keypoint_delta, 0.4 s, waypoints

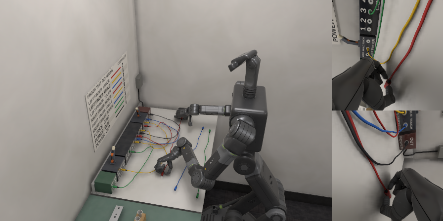R 103 1292 1977, 12 77 63, -98 -1 20, 8, tips 18 30 106, 18 64 108, 6 43 74, -10 40 66, -21 39 59. L -40 1292 1370, -17 76 -62, 97 2 -25, 8, tips 18 -30 107, 18 -64 108, 6 -43 74, -10 -40 66, -22 -39 59. Base. Camera 1296, -1 53 85, 100 1 0

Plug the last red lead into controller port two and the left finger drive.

R500505500497499501506499500t500502500i501497500m500500500r500500500l500500500 L499504500498500501506500499t500498500i500503500m500500500r500500500l500500500 B500500500
